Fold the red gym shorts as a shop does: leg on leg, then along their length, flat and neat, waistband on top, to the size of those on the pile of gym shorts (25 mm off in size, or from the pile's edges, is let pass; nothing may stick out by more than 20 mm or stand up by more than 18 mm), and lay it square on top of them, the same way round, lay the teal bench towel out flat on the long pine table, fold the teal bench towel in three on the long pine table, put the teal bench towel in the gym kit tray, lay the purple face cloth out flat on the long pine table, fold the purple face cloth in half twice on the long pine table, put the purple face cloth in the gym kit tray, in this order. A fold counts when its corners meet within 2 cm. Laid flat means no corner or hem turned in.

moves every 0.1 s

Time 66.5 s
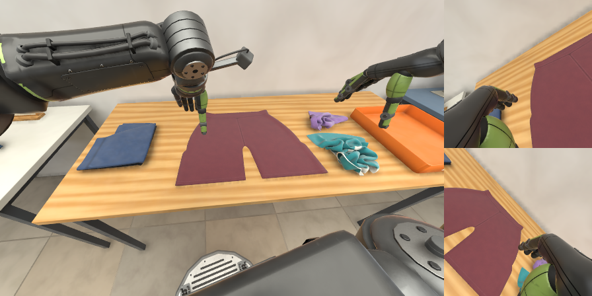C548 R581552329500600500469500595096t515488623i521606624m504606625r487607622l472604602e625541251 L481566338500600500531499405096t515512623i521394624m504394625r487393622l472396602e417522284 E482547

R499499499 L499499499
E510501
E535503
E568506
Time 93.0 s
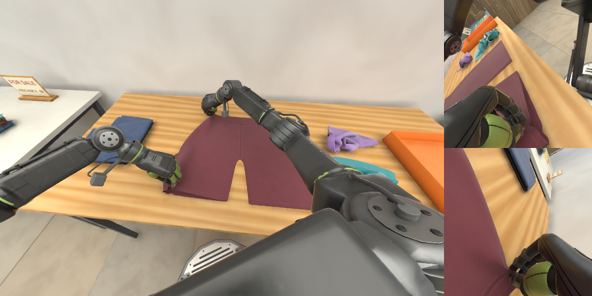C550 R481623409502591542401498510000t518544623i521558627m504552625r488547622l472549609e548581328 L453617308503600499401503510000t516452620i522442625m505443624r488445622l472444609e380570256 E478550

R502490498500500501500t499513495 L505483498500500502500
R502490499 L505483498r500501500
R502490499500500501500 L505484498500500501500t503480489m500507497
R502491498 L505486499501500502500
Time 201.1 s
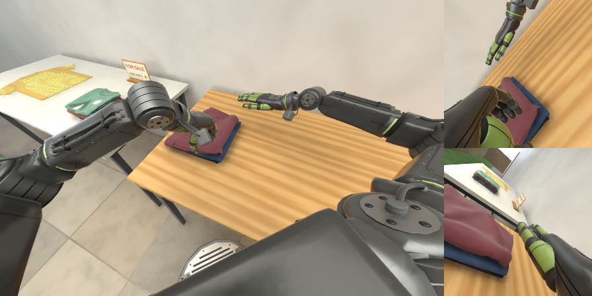C550 R531602377473593524428464559030t555604575i527644596m504654602r482645598l460623585e613558296 L483588325495600505440501420046t515484624i521423625m504422625r487422622l472420609e403566280 E478550

R492506500502511501500 L488497500501499498500
R491506500502511501500 L487496500501499498500
R490506500502511501500 L486496499
R490507500502512501500 L485497499500499498500
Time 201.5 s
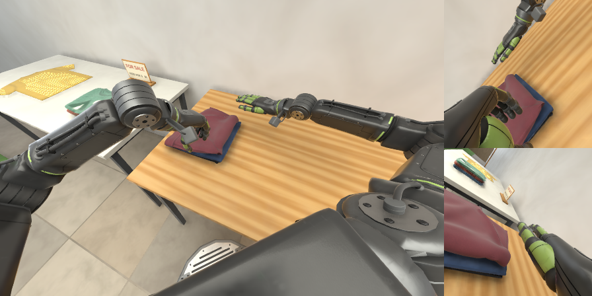C550 R528606377476592530439462569030t555604575i527644596m504654602r482645598l460623585e612560297 L478587326498600505441503420046t515484624i521423625m504422625r487422622l472420609e398566276 E478550

R490506500502512501500 L485497500
R490507501502512501500 L484497500501499498500
R490507501502513501500 L482497500501499498500
R489507501502513502500 L481497500501499498500
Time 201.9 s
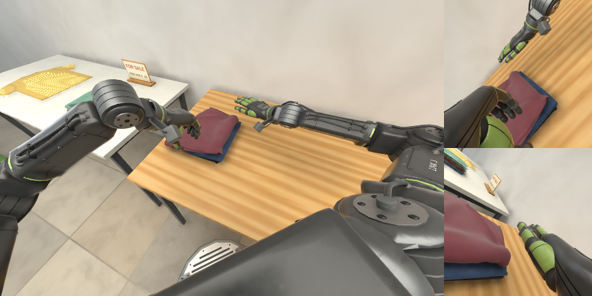C550 R524609378481591537454459578030t555604575i527644596m504654602r482645598l460623585e610565300 L471586326501600506442505419046t515484624i521423625m504422625r487422622l472420609e393568272 E478550

R489507502503513502500e488515511 L481497500
R488508501503513501500 L481498500500499498500
R488508501502514501500 L480498500500498498500
R488508501502514501500 L479498500501498498500
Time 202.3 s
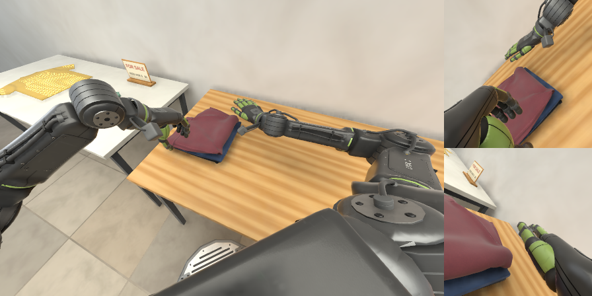C550 R519613380486589543472455585030t555604575i527644596m504654602r482644598l460623585e604573305 L463585327503600507444508418046t515484624i521423625m504422625r487422622l472420609e388569267 E478550

R487508502502513501500 L478499500501498499500
R487508502502513500500 L477499500501497499500
R486509502502513500500 L474499500501496499500
R483509502502513500500 L469499499502495499500
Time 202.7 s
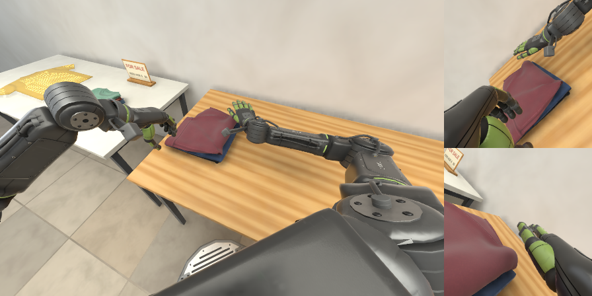C550 R514617381494588547489452587030t555604575i527644596m504654602r482644598l460623585e594583310 L453585328505600508448510415046t515484624i521423625m504422625r487422622l472420609e383570260 E478550

R482509502502513499500 L466499499502494499500e483498477
R483508502502513499500 L465499499502493499500
R485508502502513500500 L469499500502493499500
R488508502502513500500 L476499500502494499500
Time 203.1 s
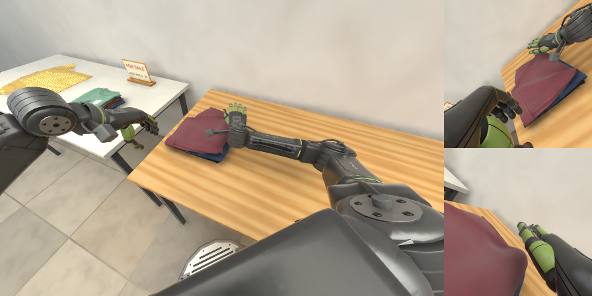C550 R508621383503587550506450587030t555604575i527644596m504654602r482644598l460623585e581592314 L439585328506599512457513411046t515484624i521423625m504422625r487422622l472420609e377569251 E478550

R493509501501510500500 L485499500501495499500
R497509499 L492499500
R500510499500502499500 L496499500
R501509499 L498499500
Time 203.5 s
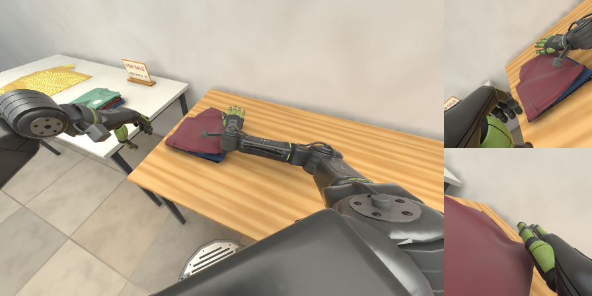C550 R506625383508587549513450586030t555604575i527644596m504654602r482644598l460623585e575596315 L436585329506599513460514409046t515484624i521423625m504422625r487422622l472420609e375570248 E478550

R500509499 L498499500
R500509499e500500499 L498499500
R500509499 L499499500
R501508500 L499499500
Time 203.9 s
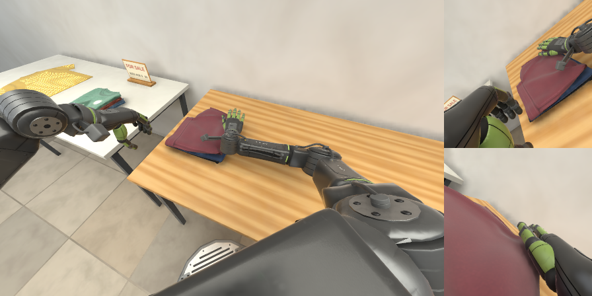C550 R506630383508587549513450586030t555604575i527644596m504654602r482644598l460623585e574597314 L435585329506599513460514409046t515484624i521423625m504422625r487422622l472420609e375570248 E478550

R500509499
R500508499 L499499499
R500508499
R501508499
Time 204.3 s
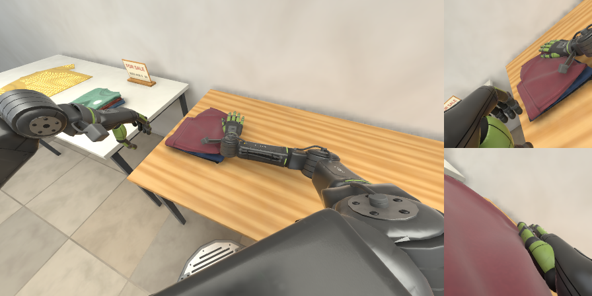C550 R506634383508587549513450586030t555604575i527644596m504654602r482644598l460623585e574599313 L434585329506599513460514409046t515484624i521423625m504422625r487422622l472420609e375570248 E478550

R501507499 L500499500
R500507499
R500507500
R500507500 L500499499
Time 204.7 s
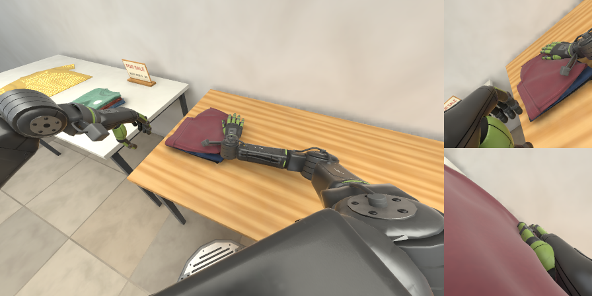C550 R506637383507587550513450586030t555604574i527644596m504654602r482644598l460623585e573600312 L434585330506599513460514409046t515484624i521423625m504422625r487422622l472420609e375570248 E478550

R500505499t501500500i500500501
R500503499500500500500
hold
hold
Rt501499500i500499500
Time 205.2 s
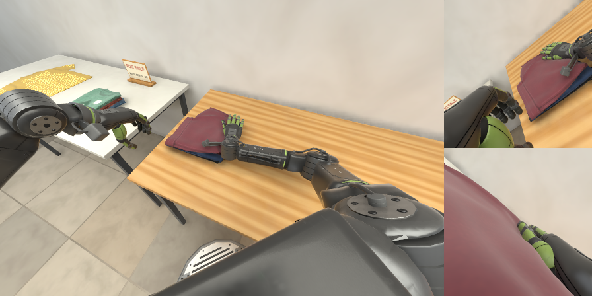C550 R506637383507586550513450585030t556604574i527644597m504654602r482644598l460623585e573600312 L434585330506599513460514409046t515484624i521423625m504422625r487422622l472420609e375570248 E478550

Ri500500499
Ri500499500
L501499500
Rt502499501i500500501
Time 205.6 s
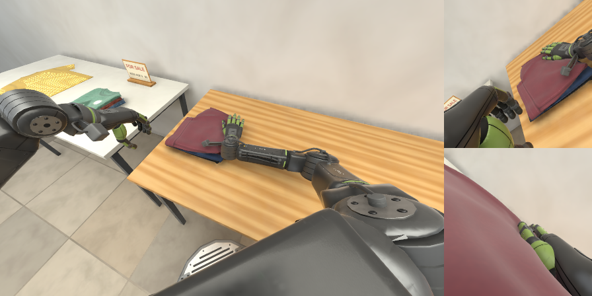C550 R506637383506586550513450585029t555604574i527643596m504654602r482644598l460623585e573600312 L434585330506599513460514409046t515484624i521423625m504422625r487422622l472420609e375570248 E478550

hold
hold
hold
R500504499
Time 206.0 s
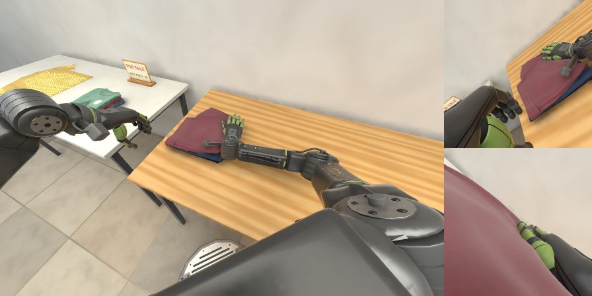C550 R506637383506586550513450585030t556604574i527644596m504654602r482644598l460623585e573600312 L434585330506599513460514409046t515484624i521423625m504422625r487422622l472420609e375570248 E478550

R500506499i500499500
R501507499t501499501
R501507499t501499501
R501507499
L501500500
Rm501500500
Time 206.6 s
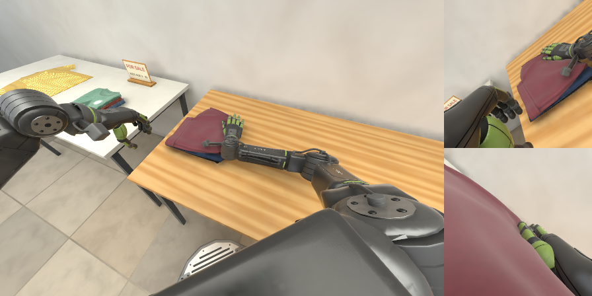C550 R506638383506586550513450585029t555604574i527643596m504654602r482644598l460623585e573600312 L434586330506599513460514409046t515484624i521423625m504422625r487422622l472420609e375570249 E478550

hold
Ri499500501
hold
hold
Rt501498502i500499501m500499499
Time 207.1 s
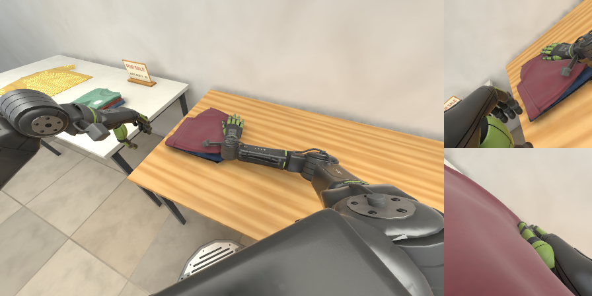C550 R506638383506586550513450585030t555604574i526644597m505654602r482644598l460623585e573600312 L434586330506599513460514409046t515484624i521423625m504422625r487422622l472420609e375570249 E478550

Rm500499500
R501500498t502498502
R501493498m500501500
R501485498499500498500e502493505
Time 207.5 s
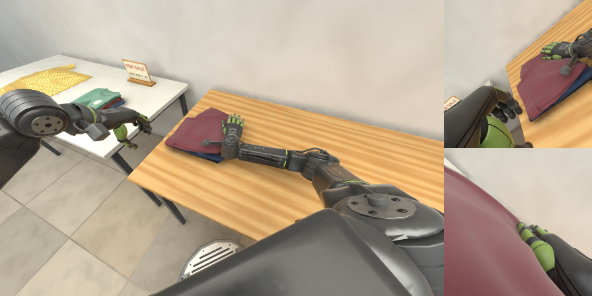C550 R506636383507587549513451586031t556603576i526643597m505654602r482644598l460623585e574600312 L434586330506599513460514409046t515484624i521423625m504422625r487422622l472420609e375570248 E478550

R500477496t501499500e503491506
R501474494t500501499e503492505
R501475493499500500500t499501499e503492504
R500477492e503493504
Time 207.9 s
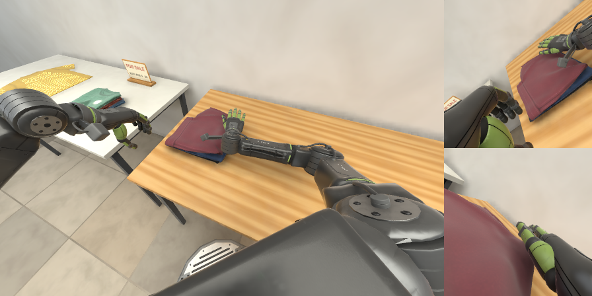C550 R507626380507587548513451586030t556603575i526643597m505654602r482644598l460623585e575596314 L434585330506599513460514409046t515484624i521423625m504422625r487422622l472420609e375570248 E478550

R500479490499500500500t499501499
R500481486498500500500
R499481482
R497484478498500500500
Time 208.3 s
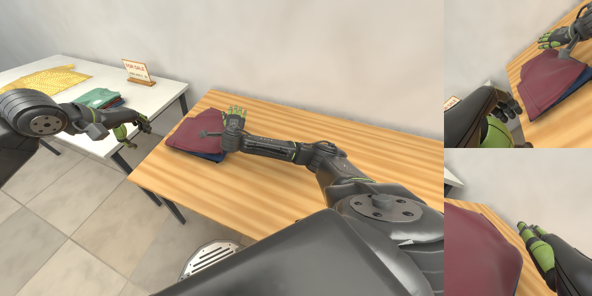C550 R506618374506588546513453587030t556604574i526643597m505654602r482644598l460623585e576594315 L434585330506599513460514409046t515484624i521423625m504422625r487422622l472420609e375570248 E478550

R496486475
R496488474499500500500
R496490474499500500500
R497492476498500500500
